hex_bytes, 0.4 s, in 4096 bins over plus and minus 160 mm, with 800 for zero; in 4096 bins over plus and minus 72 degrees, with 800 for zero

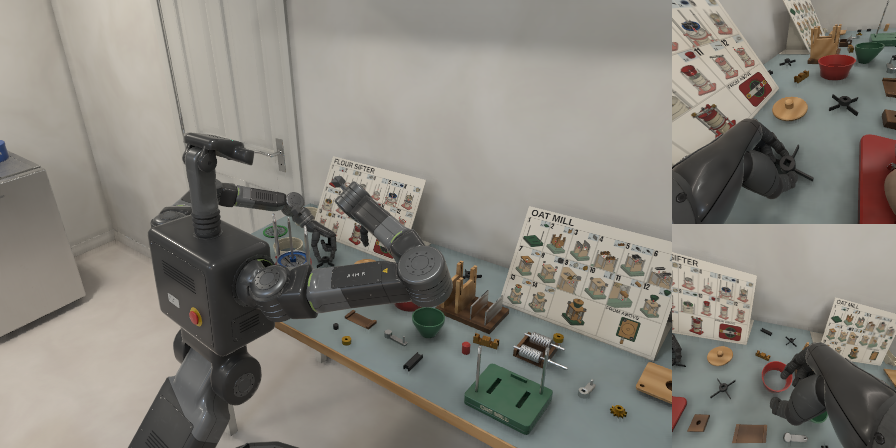R 60 729 1314, -17 94 29, 86 0 50, 18, tips 15 24 124, 15 70 126, 6 43 74, -10 40 66, -21 39 59. L -93 971 1639, 2 88 -47, -100 1 -3, 12, tips 15 -26 125, 15 -64 126, 6 -44 74, -10 -40 66, -21 -39 60. Base. Camera 991, -3 46 89, 100 6 0

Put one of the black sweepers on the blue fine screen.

800800800800800800D01800800800800800800800800800800800800800800800800800800800800800FFF8137877DC81885D7D98018017D88018097DF8108077E1800800800
